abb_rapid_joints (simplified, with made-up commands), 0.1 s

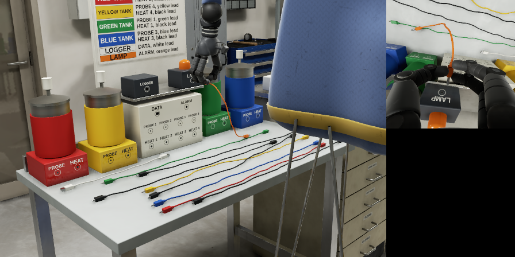R joints 101 57 -111 104 -73 -4 50, 772 -425 257, 14 -3 -99, 6 100 -2, 5, tips 0 -16 158, 15 12 160, -15 13 160. Torso joints 852. Base. Camera -270 896 575, 62 -73 -28, -77 -64 -3
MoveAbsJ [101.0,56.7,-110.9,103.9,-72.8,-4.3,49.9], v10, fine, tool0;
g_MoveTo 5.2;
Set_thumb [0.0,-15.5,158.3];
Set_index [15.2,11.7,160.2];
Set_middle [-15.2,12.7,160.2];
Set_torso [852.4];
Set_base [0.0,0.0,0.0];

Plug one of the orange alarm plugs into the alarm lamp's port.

MoveAbsJ [101.3,56.6,-111.3,102.4,-72.4,-4.0,48.5], v100, fine, tool0;
g_MoveTo 0.0;
Set_thumb [0.0,-9.2,154.8];
Set_index [15.2,5.9,157.0];
Set_middle [-15.2,6.6,157.2];
Set_torso [851.2];
